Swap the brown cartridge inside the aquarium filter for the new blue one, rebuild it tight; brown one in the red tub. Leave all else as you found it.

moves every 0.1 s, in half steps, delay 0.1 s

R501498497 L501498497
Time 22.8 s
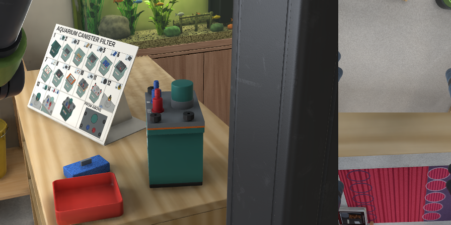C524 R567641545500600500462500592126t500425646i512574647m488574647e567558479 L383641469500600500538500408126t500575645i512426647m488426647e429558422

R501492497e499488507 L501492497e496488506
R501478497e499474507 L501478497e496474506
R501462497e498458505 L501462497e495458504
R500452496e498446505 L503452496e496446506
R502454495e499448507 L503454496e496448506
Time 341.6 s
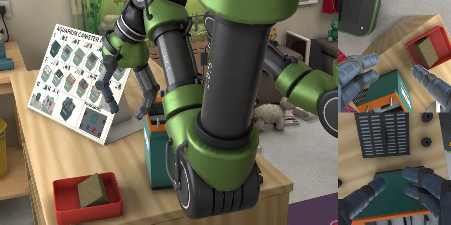C524 R533626539501600497509497400020t500480645i512518647m488518646e587594459 L478595470500600500407500538040t500530646i512472646m488472647e513591397

R565610524506504504500
R556598520
R547584515505502502500
R536572509
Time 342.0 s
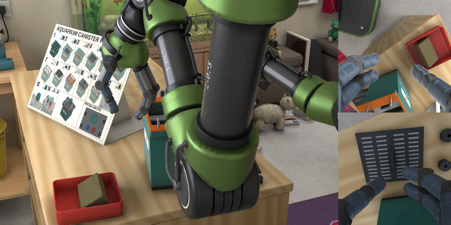C524 R543644543500600499507499400020t500480645i512518647m488518646e590593453 L478595470500600500407500538040t500530646i512472646m488472647e513591397

R522558505
R512542501
R505524497
hold
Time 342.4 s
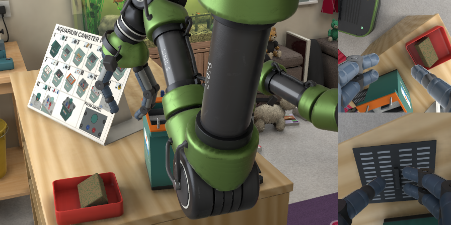C524 R546653545499600500507500400020t500480645i512518647m488518646e590593451 L478595470500600500407500538040t500530646i512472646m488472647e513591397

R501502497
hold
hold
R488512497t500502499i500498499
R478526495t500507498i500494498m500496499
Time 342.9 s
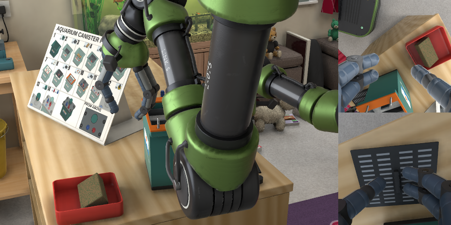C524 R546654545499600500507500400020t500480645i512518647m488518646e590593451 L478595470500600500407500538040t500530646i512472646m488472647e513591397

R470538492t500503499i500497499m500499500
R472540492t500507497i500494498m500494498
R480536492t500497501i500503501m500501501
R491532491i500503501
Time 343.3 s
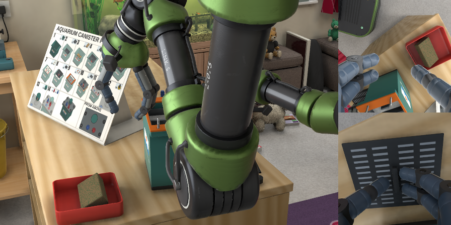C524 R542660544500600500507500400010t500486643i512513645m488515645e589593454 L478595470500600500407500538040t500530646i512472646m488472647e513591397

R497520495
hold
R501504497
hold
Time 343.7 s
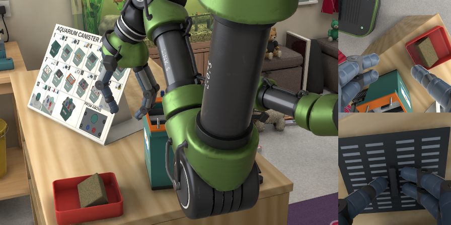C524 R541662543499600500507500400017t500482645i512516646m488516646e589593454 L478595470499600500407500538040t500530646i512472646m488472647e513591397

Ri500501501
Rt500499501
Rt500504501i500496501m500496501
hold
Rt500505500i500495500m500495500
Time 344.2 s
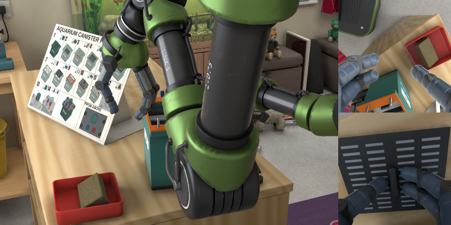C524 R541662543499600501507501400015t500483646i512515647m488515647e589593454 L478595470500600500407500538040t500530646i512472646m488472647e513591397

Rt500506500i500494500m500494500
R503492496t500506500i500494500m500494500
R502470495t500505500i500495500m500495500
R502440495t500504498i500497498m500496498
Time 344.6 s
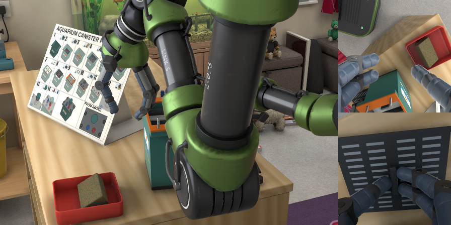C524 R541662543499600500507501400005t500488646i512510647m488510647e590593454 L478595470500600500407500538040t500530646i512472646m488472647e513591397

R497406495500498500500t500513493i500490495m500490495
R498382492502496499500t500521488i500484492m500484492
R497366490501492497500t500522487i500482491m500483491
R496360487503490496500t500521488m500482491
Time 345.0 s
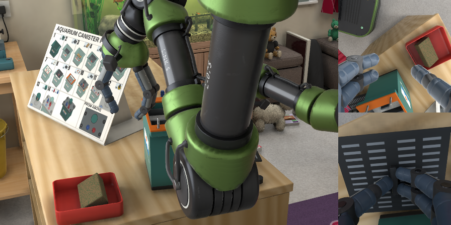C524 R541648543500600501508501400002t500490645i512510647m488509647e591593453 L478595470499600500407500538040t500530646i512472646m488472647e513591397

R492358484503490496500
R482362480505490496500t500520489
R472372478505492496500
R457388474505492496500
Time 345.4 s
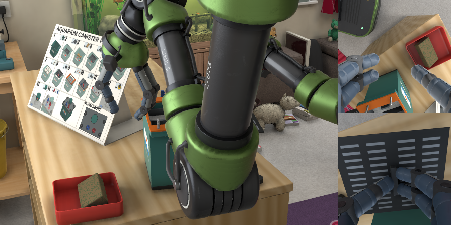C524 R540629541501600503513503401002t500491644i512510646m488509646e590593454 L478595470500600500407500538040t500530646i512472646m488472647e513591397

R445406473505494496500
R427424473505498496500
R411440472505500496500
R397454470505502496500
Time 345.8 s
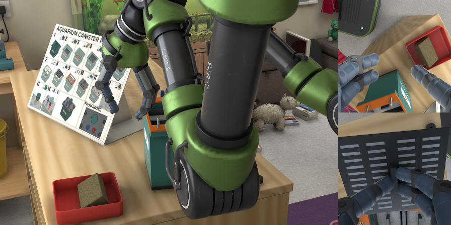C524 R530611537504600506516506402002t500491644i512510646m488509646e585594463 L478595470499600500407500538040t500530646i512472646m488472647e513591397

R385470469505504496500
R385484469505504497500
R391496472504504498500
R411506476
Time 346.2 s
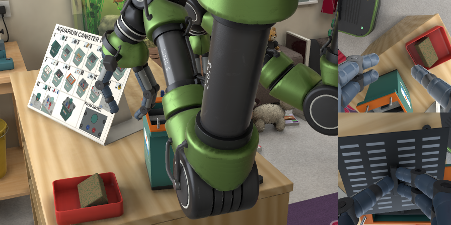C524 R512607533507599509515508401002t500491644i512510646m488509646e574594471 L478595470499600500407500538040t500530646i512472646m488472647e513591397

R431518482502502499500
R456528488
R479534493
R494530496
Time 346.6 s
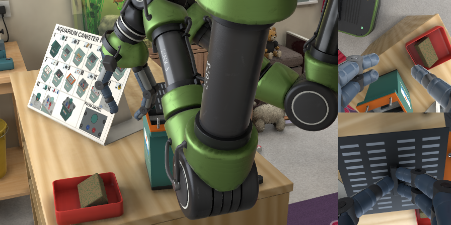C524 R501610530508599510514509401002t500491644i512510646m488509646e569593472 L478595470500600500407500538040t500530646i512472646m488472647e513591397

R501520497
Rt500519490i500481491m500481491
hold
hold
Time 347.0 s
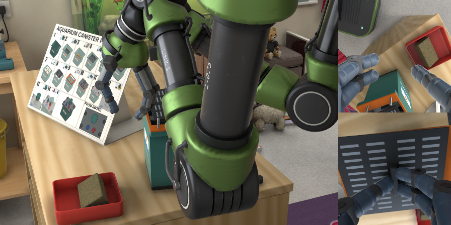C524 R501613530507599510514509401002t500491644i512510646m488509646e570593472 L478595470499600500407500538040t500530646i512472646m488472647e513591397

hold
hold
R499506503494500501500
R499512507489500501500
R499518507487500502500
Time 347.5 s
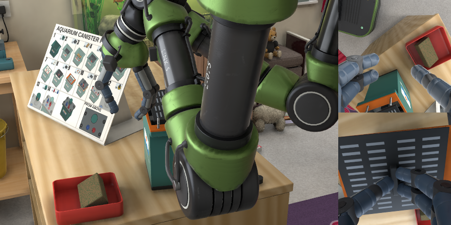C524 R501614531507599508514507401002t500491644i512510646m488509646e570593472 L478595470500600500407500538040t500530646i512472646m488472647e513591397

R500518504
R500516500
R500512496
R495506489
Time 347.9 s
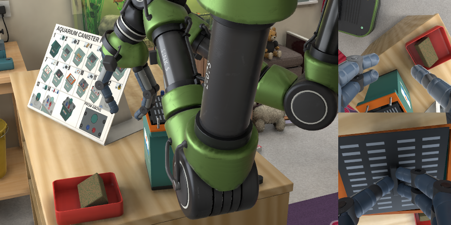C524 R500617531507600504514503401002t500491644i512510646m488509646e570593473 L478595470500600500407500538040t500530646i512472646m488472647e513591397

R493502486
R494506487496498502500
R497512495492498506500
R502518499488498508500
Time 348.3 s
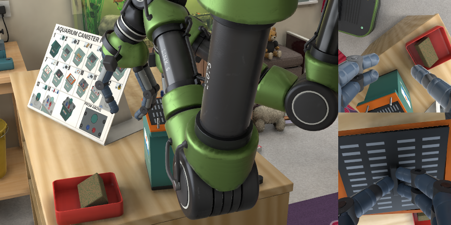C524 R499618530506600503514502401002t500491644i512510646m488509646e570593472 L478595470500600500407500538040t500530646i512472646m488472647e513591397

R504522503487500511500
R506524504487500511500
R507524505490500507500
R506516504494500505500
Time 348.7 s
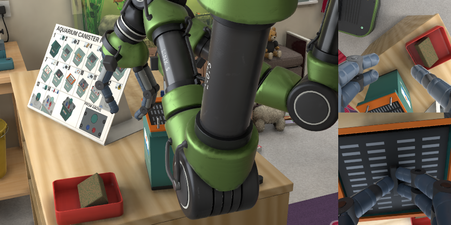C524 R500622530500600496515495401002t500491644i512509646m488509646e571594472 L478595470500600500407500538040t500530646i512472646m488472647e513591397

hold
R502502499
hold
hold
hold
